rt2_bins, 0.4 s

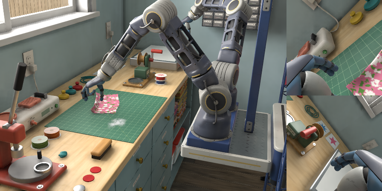R 503 -621 1127, 0 -1 -100, 100 1 0, 60, tips 13 3 104, 20 76 105, 6 75 106, -8 34 55. L 742 79 953, 0 1 -100, -96 -29 0, 55, tips 13 -6 104, 20 -73 105, 5 -73 105, -8 -34 55. Camera 74 1347 1533, 30 -88 -37, -94 -33 1

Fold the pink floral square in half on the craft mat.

0 128 128 128 128 128 128 65 128 128 128 128 128 128 128 128 128 128 128 128 96 169 163 128 128 107 81 128 128 128 128 128 128 128 128 128 128 128 128
